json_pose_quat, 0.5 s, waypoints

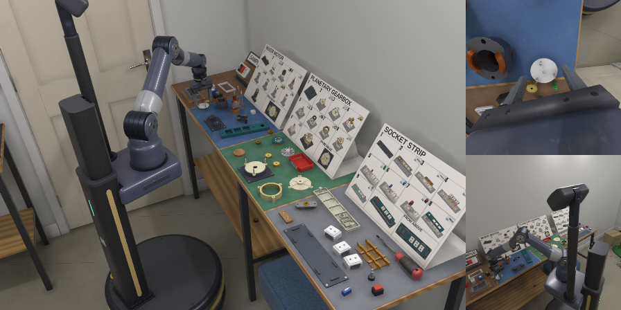R 565 296 41, -1 0 -100, -99 13 1, 74. Base. Camera -596 -1481 1088, 50 67 -55, 77 -64 -8
{"arm": {"position": [0.565, 0.296, 0.041], "rotation": [0.001, 0.660, -0.752, -0.004], "gripper": 0.074}, "base": [0.000, 0.000, 0.000]}

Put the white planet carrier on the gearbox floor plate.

{"arm": {"position": [0.565, 0.296, 0.025], "rotation": [0.002, 0.654, -0.756, -0.004], "gripper": 0.035}}
